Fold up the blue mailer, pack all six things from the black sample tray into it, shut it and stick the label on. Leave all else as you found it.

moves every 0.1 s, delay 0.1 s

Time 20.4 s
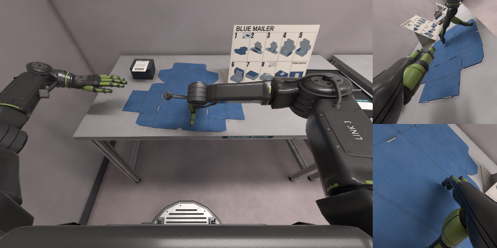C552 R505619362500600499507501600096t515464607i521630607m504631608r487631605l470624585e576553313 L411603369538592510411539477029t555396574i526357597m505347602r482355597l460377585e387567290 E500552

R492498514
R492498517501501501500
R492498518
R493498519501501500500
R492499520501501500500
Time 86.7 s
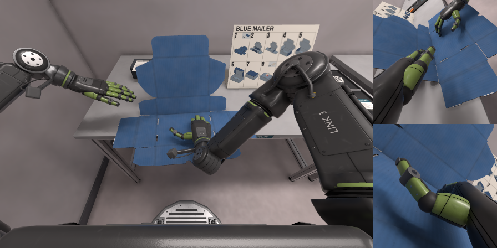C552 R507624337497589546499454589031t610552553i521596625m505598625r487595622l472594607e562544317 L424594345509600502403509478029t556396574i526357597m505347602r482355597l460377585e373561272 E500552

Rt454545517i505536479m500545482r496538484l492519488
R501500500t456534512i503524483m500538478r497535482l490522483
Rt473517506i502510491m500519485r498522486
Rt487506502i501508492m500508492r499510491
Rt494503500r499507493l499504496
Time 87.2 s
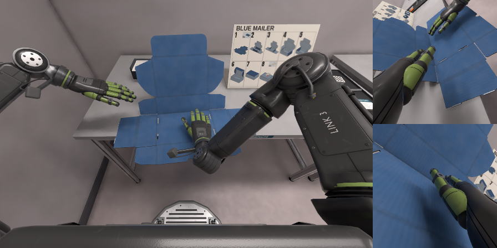C552 R508625336497590544499456590028t561602574i526639602m504651604r483639604l461619590e562544316 L424594344509600502403509478029t556396574i526357597m505347602r482355597l460377585e373561272 E500552

Rl499503497
Rl500500499 Lt510508504i499505505m500502502r500500501
Rt501500500l500500499 Lt522530519i498514514m499513511r501506506l501502502
Rt501500500l500499500 Lt515560537i496528523m499530520r502514513l504506507
Rt499500500l499504495 Lt483584545i496530520m499536518r504524517l508512513
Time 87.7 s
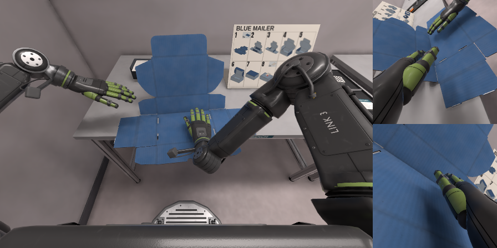C552 R508625336496590544499456590029t556604574i527644597m504653602r482645597l461619590e562544316 L424594344509600502403509478033t566404579i526362603m505350606r483356599l460377585e373561272 E500552

Lt445587532i497520512m500529511r504529517l509514513
Lt445559513i498512505m500519504r503522511l507510508
Lt468528501i499505502r501513506l504506504
Lt490512497r500506502l502503502
Lt494505499r500503501l501501501
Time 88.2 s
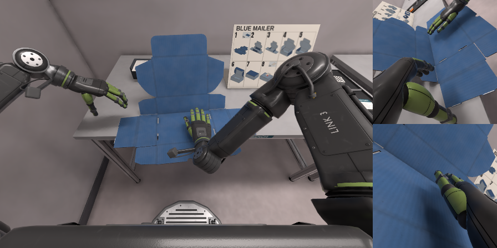C552 R508625336497590544499456590029t555604574i527644597m504653602r482645597l461621588e562544316 L424594344509600502403509478096t521508624i521394624m504393625r487391621l471396602e373561272 E500552

hold
Rl500499501
Rl499502497 Lt499512495i501492497m500490499r499491497l499495497
Lt501518492i503486494m500481495r498482492l496494496
Lt502517492i503490496m501481494r497482492l495495497
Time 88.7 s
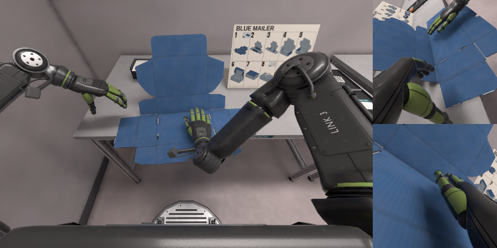C552 R508625336497590544499456590029t555604574i527644597m504653602r482645597l461619590e562544316 L424594344509600502403509478096t515514622i521392623m504391625r487391621l471395602e373561272 E500552

Li502493496m501482492r497483490l495495496
Li501493496m500483490r498484489l497495496
Rl500502497 Li501492495m500485491r498485487l498495496
Li501492494m500489493r499488489l498495496
Li501493495m500493496r499493493l498495496
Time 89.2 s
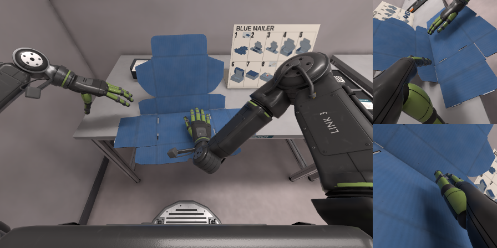C552 R508625336497590544499456590029t555604574i527644597m504653602r482645597l460621588e562544316 L424594344509600502403509478096t518531614i524376615m504361612r483362604l466389598e373561272 E500552

Li501492494m500494496l498495495
Li501491492m500494496l499495495
Lm500495495l499495495
Li501494494m500495496
Li501494494m500497497l498496495
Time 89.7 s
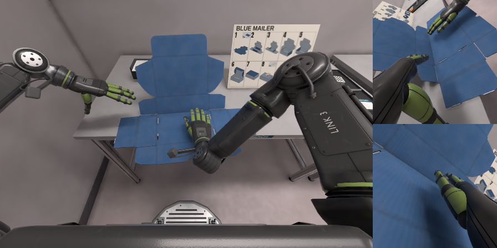C552 R508625336497590544499456590029t555604574i527644597m504653602r482645597l461620588e562544316 L424594344509600502403509478096t517531614i526366607m504349604r482355598l464381590e373561272 E500552

Li501494494l498496495
Li501494494m500500499l498496495
L501498498i501495494m500496495
Li500495494m500495493l499497496
Li500498498l500499499
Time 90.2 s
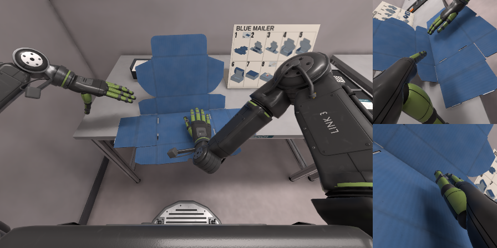C552 R508625336497590544499456590029t555604574i527644597m504653602r482645597l461620588e562544316 L424594344509600502403509478096t517531614i527358599m504348604r482355598l461376585e373561271 E500552

Lm500497497
Li500501500m500497496
Li500500499m500498498
R503497500499500500500 L505498499i500500499m500502502
R507492502497500500500e516495497 L511498499500501501500e503497505
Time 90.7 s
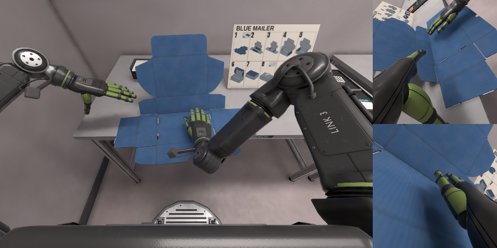C552 R508625336497590544499456590029t555604574i527644597m504653602r482645597l461621588e563543316 L424594344509600502403509478096t517531614i527357596m504344599r482355598l461375584e373561272 E500552

R512487506494500499500e528489495 L519499500500502502500m500499499
R517484509491500499500 L526501500500502503500m500496495
R519480510489500499500 L531503500499503504500
R519476509488500498500 L533502500500503504500m500499498
R519475505489498499500e533473481 L536503500500503503500
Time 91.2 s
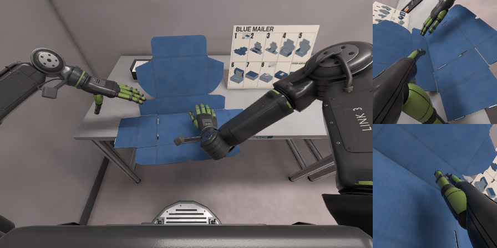C552 R514620340498595531498469595030t555604574i527644597m504653602r482645597l461621588e575536312 L434596344505600500402505482096t517531614i527357596m504346601r482355598l461375584e376561277 E500552

R521476500491496499500e539484478 L536505499500503503500m500498498
R523477496494494499500e543493475 L537507499500502503500m500497496e514502520
R525479493497490500500e548502471 L537507499500502502500
R526480493499488500500e551509467 L535507500m500501501
R526479494500488500500e548513463 L533509500500501501500m500502502
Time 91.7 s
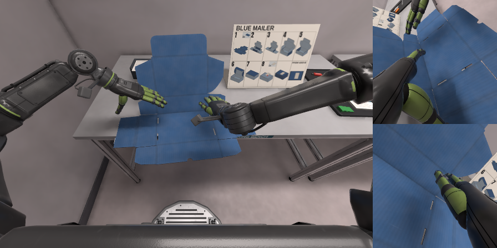C552 R525607339498599517488483598030t555604574i527644597m504653602r482645597l461621588e597527299 L453599345499600500401499486096t517531614i527357596m504345600r482355598l461375584e383562287 E500552

R526481494500488500500 L531513501500501501500
R525480495500488500500e535505460 L530515503500501501500
R525479495500488500500l500499501e532509459 L527519503500501501500
R527480495500488500500l499502497 L524522503500501501500
R526480495500489500500 L519525501
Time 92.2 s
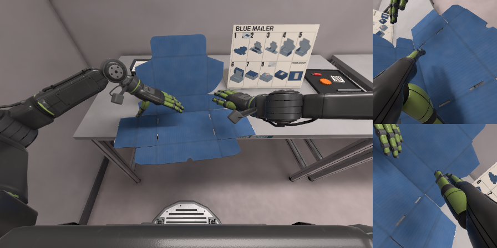C552 R539596337494599516466483593030t555604574i527644597m504653602r482645597l461620588e619533278 L470607346497600499401497488096t517531614i527357596m504347602r482355598l461375584e392566296 E500552

R522480496500490500500e517511467 L512526500
R517482497500491500500 L507525500
R513486498500493499500 L505519500
R508491500500495499500l500502497 L502512500
R503496500 L500504500
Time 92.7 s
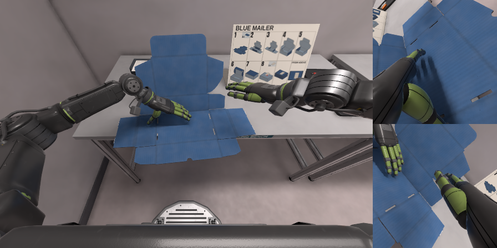C552 R550587335491598515450482585030t555604574i527644597m504653602r482645597l460621588e627537261 L476620347496600499401496489096t517531614i527357596m504347602r482355598l461375584e397572299 E500552

hold
R499499499500500500500 Lt499500500
Lt497499500
L499500499t496498501
L499501499t495497501
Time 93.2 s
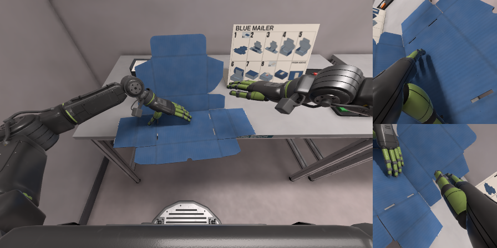C552 R551586335491598515449483584030t555604574i527644597m504653602r482645597l461620588e628537260 L477621347496600499401496489096t517532614i527357596m504347602r482355598l461375584e398573299 E500552

L499501499t491496501
L499502499t491496501
Lt496498501
L499502500t500499501
hold
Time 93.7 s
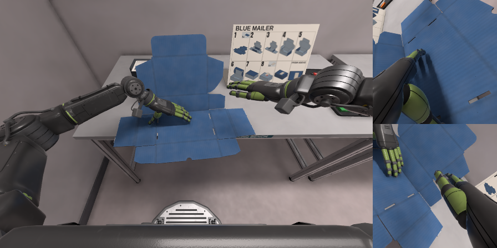C552 R551586336491598515449483584030t555604574i527644597m504653602r482645597l461620588e627537261 L477622347495600499401495488096t511530613i527357596m504347602r482355598l461375584e398573299 E500552

Lt498498501
L499502499t497498501
hold
L499502499t498498501
R499499499
hold
Lt499498501
hold
L499502499t499499501
L499503499500501499500t500499501
L499503499500501500500
L499503499500500501500t498498501
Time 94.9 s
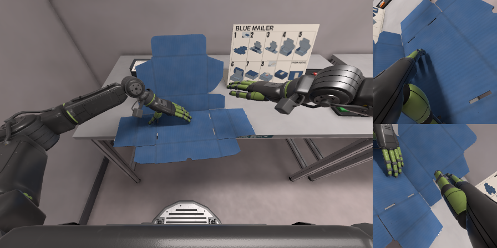C552 R551586335491598515449483584030t555604574i527644597m504653602r482645597l461621588e627537261 L477622347495600499401495489096t512531613i527357596m504347602r482355598l461375584e398573299 E500552

R499499499 Lt498498502
Lm500501502
Lt497497502m499502503
L499503499t492494501m499503503
L499503499500501499500m499502501
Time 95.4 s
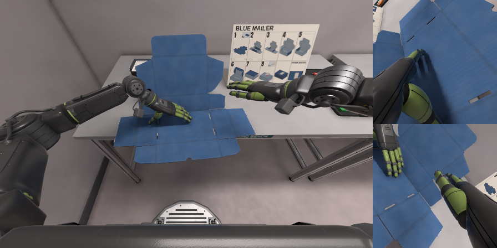C552 R551586335491598515449483584030t555604574i527644597m504653602r482645597l461621588e628537261 L477622347493600500401493488096t512530614i527357596m505346601r482355598l461375584e398573300 E500552

L499503499500502499500t496495502m499501500
hold
Rl500499500 L499502499499503500500
L500502499499504500500t485497499m503501503
Rl499502497 L500502498500504499500t484497498m504504505
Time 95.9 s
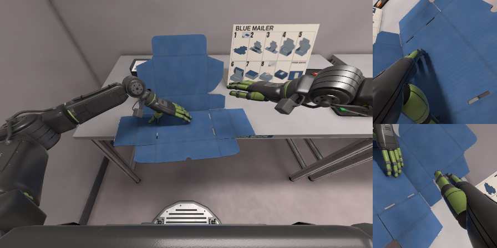C552 R551586335491598515449483584030t555604574i527644597m504653602r482645597l461620588e628537261 L477622347493600500401493490096t509530613i527357596m503346600r482355598l461375584e399573300 E500552

Rl499504495 L500503498500504499500t484496499m506505507
L500502498500504499500t489495499m506506507
L500502497500504500500m507507507
L500503497499504501500t493495499m505504504
L499503498499504501500
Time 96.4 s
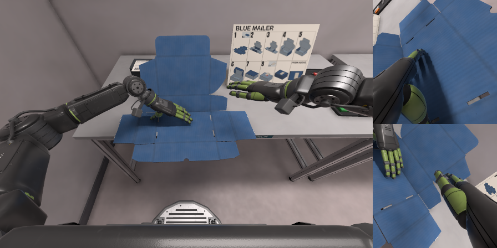C552 R551586335491599515449483584030t555604574i527644597m504653602r482645597l461620589e628537261 L477622347495600501400495496096t489526610i527357596m506347603r482355598l461375584e399573300 E500552

L499503498500504501500
L500503497500504501500
hold
L499503497499502502500
hold
